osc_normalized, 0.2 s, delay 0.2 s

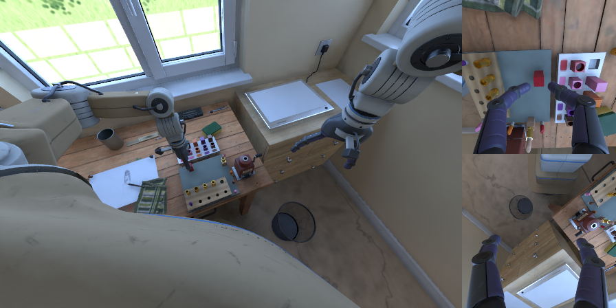R 390 -123 298, 0 0 -100, 0 100 0, 126, tips 0 -74 146, 0 74 147. L 320 329 81, 0 0 -100, 72 69 0, 29, tips 0 23 146, 0 -22 147. Base. Camera 83 28 671, 50 20 -84, 37 -93 0

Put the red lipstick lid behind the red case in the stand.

[0.000, 0.000, 0.000, 0.000, 0.000, 0.000, -1.00, 0.000, 0.000, 0.000, 0.000, 0.000, 0.000, -0.005, -0.001, -0.051, 0.000, 0.000, 0.000, 0.54, 0.000, 0.000, 0.000, 0.000, 0.000, 0.000, 0.000, 0.000, 0.000]
